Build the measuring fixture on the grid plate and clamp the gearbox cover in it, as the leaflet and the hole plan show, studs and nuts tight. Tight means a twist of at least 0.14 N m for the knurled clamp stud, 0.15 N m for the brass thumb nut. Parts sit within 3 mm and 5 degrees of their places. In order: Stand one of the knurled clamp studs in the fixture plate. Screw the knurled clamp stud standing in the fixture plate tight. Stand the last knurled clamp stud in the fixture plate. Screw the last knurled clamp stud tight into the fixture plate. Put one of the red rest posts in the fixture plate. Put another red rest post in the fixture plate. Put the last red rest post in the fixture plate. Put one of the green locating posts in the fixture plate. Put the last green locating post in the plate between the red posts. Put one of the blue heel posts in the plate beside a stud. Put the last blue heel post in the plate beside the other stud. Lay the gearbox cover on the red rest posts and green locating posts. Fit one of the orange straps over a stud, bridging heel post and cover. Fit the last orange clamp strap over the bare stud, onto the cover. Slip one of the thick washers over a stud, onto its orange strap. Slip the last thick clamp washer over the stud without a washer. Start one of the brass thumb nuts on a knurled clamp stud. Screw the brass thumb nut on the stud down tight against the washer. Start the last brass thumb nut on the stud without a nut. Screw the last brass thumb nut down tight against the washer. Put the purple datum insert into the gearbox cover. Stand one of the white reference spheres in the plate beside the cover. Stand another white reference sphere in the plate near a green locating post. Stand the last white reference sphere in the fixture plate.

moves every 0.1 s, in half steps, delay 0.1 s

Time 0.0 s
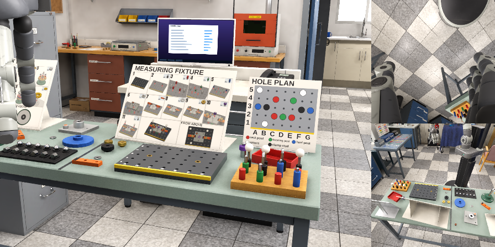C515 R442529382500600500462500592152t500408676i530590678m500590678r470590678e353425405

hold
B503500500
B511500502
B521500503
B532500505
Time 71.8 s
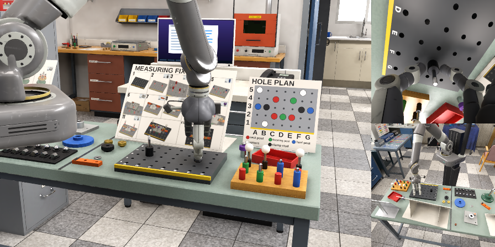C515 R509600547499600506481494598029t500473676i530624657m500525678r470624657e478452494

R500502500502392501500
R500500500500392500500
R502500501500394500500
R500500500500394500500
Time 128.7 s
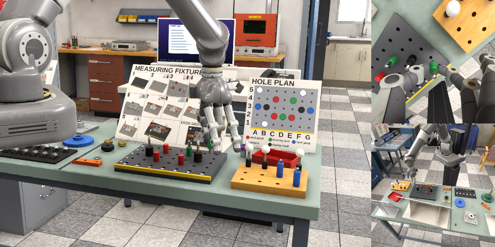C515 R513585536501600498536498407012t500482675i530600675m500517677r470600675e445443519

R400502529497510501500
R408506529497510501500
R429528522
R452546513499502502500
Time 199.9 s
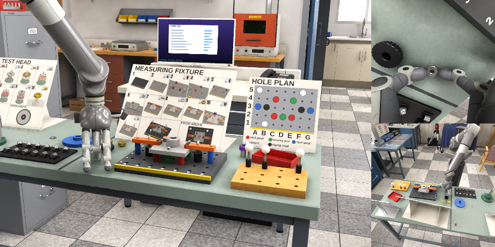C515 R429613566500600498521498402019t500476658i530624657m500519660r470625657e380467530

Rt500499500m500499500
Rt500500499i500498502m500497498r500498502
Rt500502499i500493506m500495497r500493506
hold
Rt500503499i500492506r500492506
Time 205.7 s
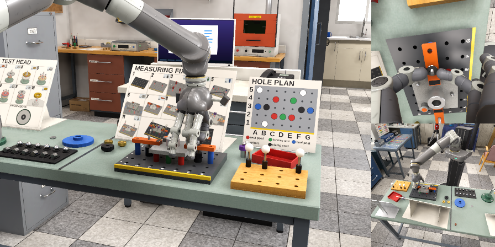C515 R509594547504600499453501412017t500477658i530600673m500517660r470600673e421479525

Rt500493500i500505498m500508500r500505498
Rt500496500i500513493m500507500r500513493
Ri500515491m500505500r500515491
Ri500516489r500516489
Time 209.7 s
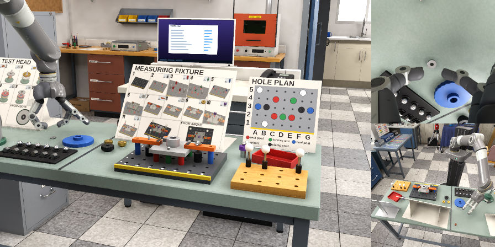C515 R375604621501600500587499550032t500471658i530622659m500526660r470623659e369483537

hold
hold
R500508497
R500520497
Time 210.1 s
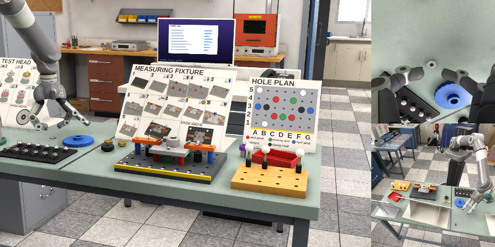C515 R375604621501600501587499550032t500471658i530622659m500526660r470623659e369482537

R503530497
R503534497
R500528497
R499518499
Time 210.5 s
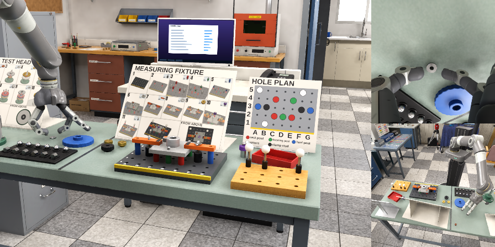C515 R375611621501600501587499549032t500471658i530622659m500526660r470623659e369486539

hold
R501502499
hold
hold
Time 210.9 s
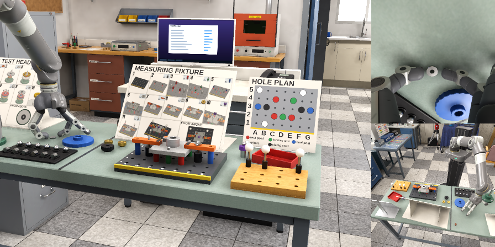C515 R375613621501600501587499550032t500471658i530622659m500526660r470623659e369487539

R500500500
hold
R500502500
hold
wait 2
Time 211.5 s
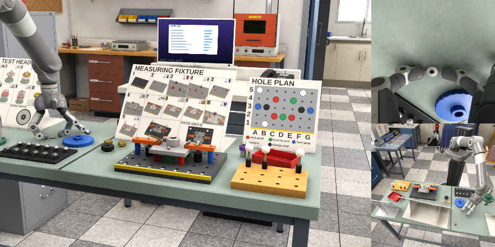C515 R375613621501600501587499550032t500471658i530622659m500526660r470623659e369487539

Rt500505500i500503498m500495500
hold
Rt500505500m500495500
Rt500504500m500495500
Rm500495500
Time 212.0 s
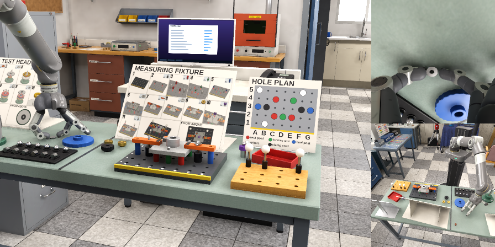C515 R375613621501600501587499550021t500476658i530624657m500521660r470623659e369487539

Rt500503500m500495500
Rt500504500m500495500
Rt500500499m500499499
Rt500501498i500497503m500496498r500500499
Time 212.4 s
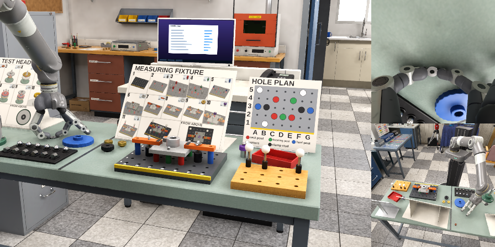C515 R375613621501600501587499550016t500478659i530625657m500517661r470623659e369487539

R500504500t500502498i500493506m500495497r500496503
Rt500503498i500493506m500494497r500493505
Ri500492506m500495498r500495504
Ri500492506r500496503
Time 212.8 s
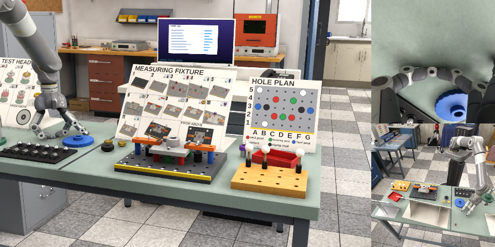C515 R376613621502600501587498549016t500477658i530617663m500517660r470615665e369487539

Ri500492506r500496503
Ri500492505
Ri500492505
Ri500492505
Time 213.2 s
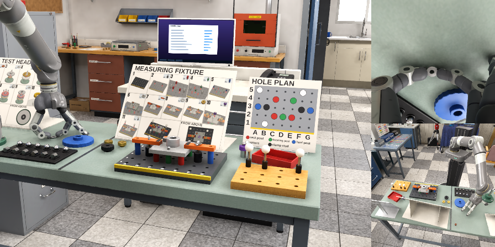C515 R376613621502600502587497549016t500477658i530611667m500517660r470613667e368487539

R497504497i500492505r500498501
R497502497
Ri500492505
hold
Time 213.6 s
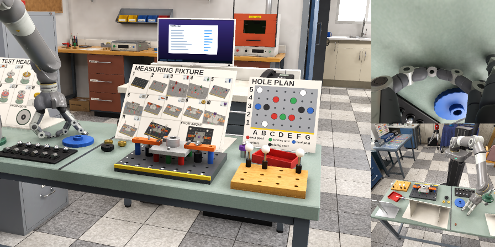C515 R376612621503600502587497550016t500477658i530608670m500517660r470609669e368487539

hold
R497500497
R497494497
R497490497
R500486497
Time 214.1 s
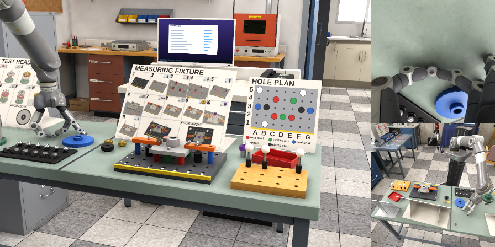C515 R375611621502600501587498550016t500477658i530604672m500517660r470606671e368486538

R500480500i500497501
R501478501
R500474500
R501466499
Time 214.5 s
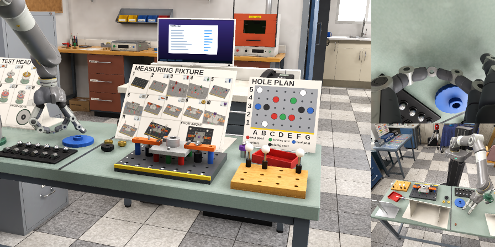C515 R375606621501600501587499550016t500477658i530601673m500517660r470605672e369483537

R507442496
R519420491500498500500
R549418470500494500500
R579432450497490500500
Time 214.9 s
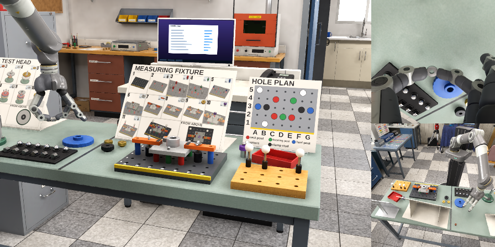C515 R380591618501600502586498551016t500477658i530601673m500517660r470605672e371471532

R601462438497486500500
R611488431499482501500
R614500425499482501500
R614500422497484500500
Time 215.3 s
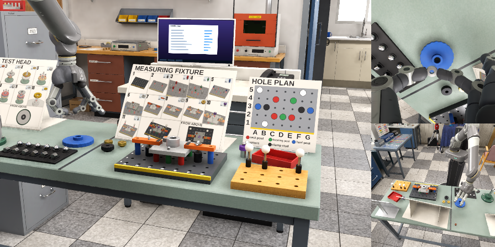C515 R404586603501600501579499562016t500477658i530601673m500517660r470605672e384459524

R614500422497484500500
R615500424497482500500
R615500427497482500500
R614500428499484501500
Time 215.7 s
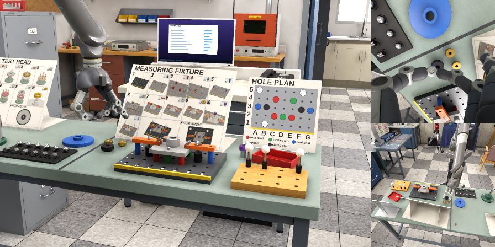C515 R429586586500600500570500572016t500477658i530601673m500517660r470605672e399453517

R614498428500484500500
R615498427499484499500
R614498428497484500500
R609498432497484500500
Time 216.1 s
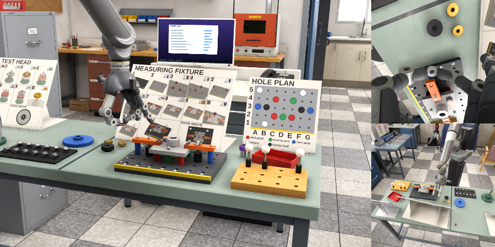C515 R454586570500600500560500580016t500477658i530601673m500517660r470605672e413451509

R596502439499488499500
R575508451500494500500
R542518471
R514524489
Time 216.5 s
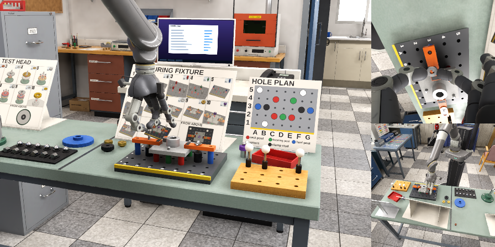C515 R470588559500600500555501584016t500477658i530601673m500517660r470605672e422453504

hold
R499502501
R500500500
hold
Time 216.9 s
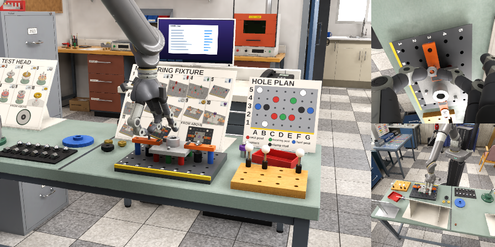C515 R471590559500600499555500584016t500477658i530601673m500517660r470605672e423454505

hold
R501500504503500500500
R503502506507500502500
R503506503
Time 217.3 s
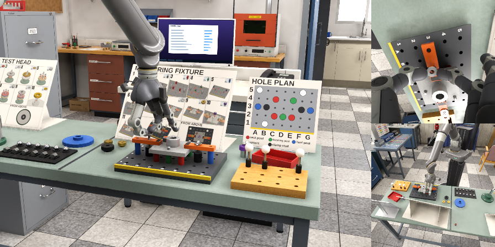C515 R471590560500600502555499584016t500477658i530601673m500517660r470605672e424454504

R503510500
R501512501
R500512500
R500510500
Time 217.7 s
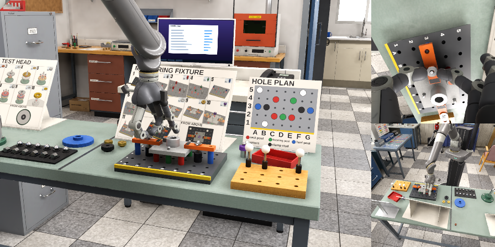C515 R471593560499600502555498584016t500477658i530601673m500517660r470605672e425455505

R500510500
R500510500
R500510500
R500500500
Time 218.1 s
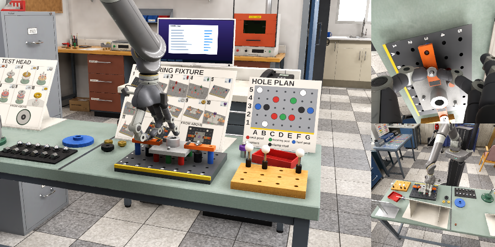C515 R471594560499600503555498583016t500477657i530601673m500517660r470605672e425456506

hold
hold
hold
hold
hold
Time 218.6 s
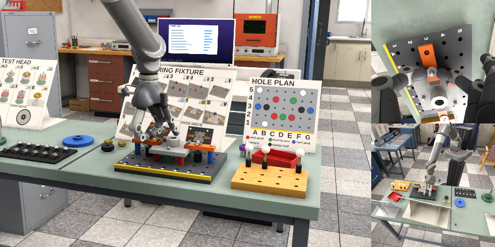C515 R471594560499600502555498583016t500477658i530601673m500516660r470605672e425456505

Rt500502500m500497499r500503498
Rt500501500m500499500r500501500
Rt500499500m500501500
Rt500497500m500503500
Rt500495500m500505500
Ri500504498m500507500r500503498
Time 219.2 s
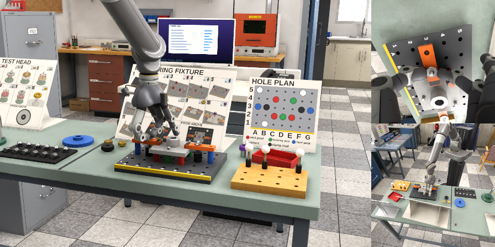C515 R471594560499600502555498583021t500475658i530601673m500519660r470606672e425456505

Rt500498500i500513492r500511492
Ri500514491r500512491
Ri500516490r500511491
Rt500501500i500510493r500509492
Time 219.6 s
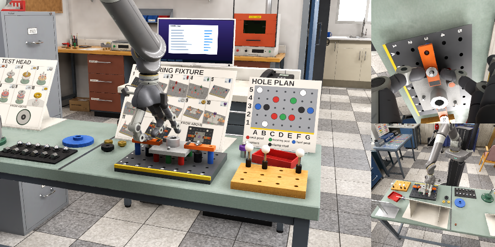C515 R471594560499600502555498583028t500473658i530615664m500524660r470617664e425456505

R499496499i500509493r500507494
R499486499r500505496
R499476501r500503498
R498464504i500502498
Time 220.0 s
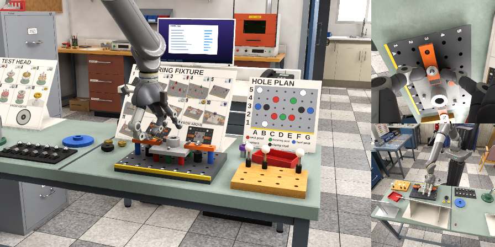C515 R471591561499600503555498583027t500474658i530623658m500524660r470624657e424454504

R487464518
R465478544
R453494561
R453500561
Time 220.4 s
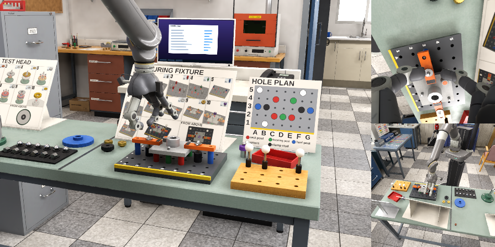C515 R465586569499600503555498583027t500474658i530624657m500524660r470624657e420453507

R465498547
R478498529
R488500517
hold
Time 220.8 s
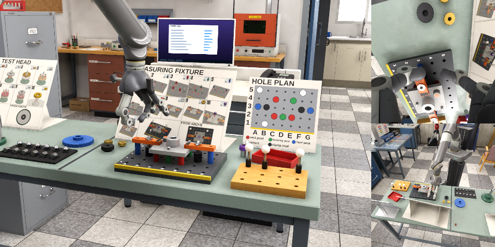C515 R459586576499600502555498583027t500474658i530624657m500524660r470624657e417455511

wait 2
R500500500
hold
Rt500494507m500507506
Rt500477517m500526517
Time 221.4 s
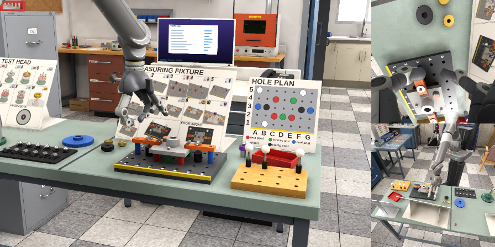C515 R459586577499600502555498583027t500474658i530624657m500524660r470624657e417455511

Rt500453521m500549520
Rt500446513m500555511
Rt500458503m500536502
Rt500474497m500521497
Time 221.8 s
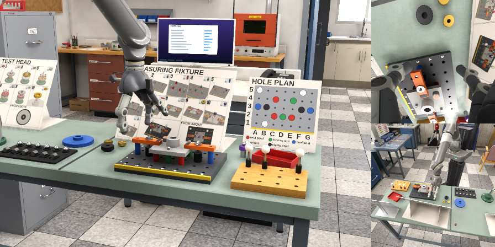C515 R459586577499600502555498583128t500426680i530624657m500577681r470624657e417455511

Rt500487497
hold
R500498500t500501499m500497500
R500490500t500511499m500488500
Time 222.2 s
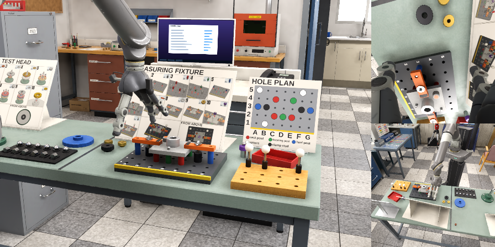C515 R459586577499600502555498583152t500408676i530624657m500590678r470624657e417455511

R499480501500496500500m500488500
R491474511500480500500t500510499m500490499
R485474522501462499500t500508499m500490499
R479482531501450499500t500508500m500489500
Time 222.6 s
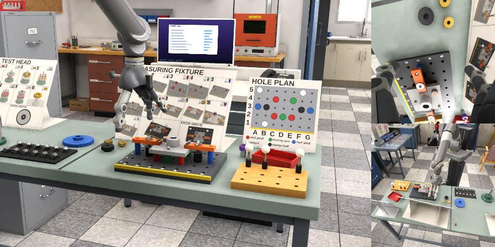C515 R458582578499600503546498589132t500420676i530624657m500576678r470624657e416453509

R476494536501442499500t500507500m500488500
R474500536503438500500t500507500m500487500
R472500535504438499500t500507500m500488500
R474500533504438499500t500507500m500488500
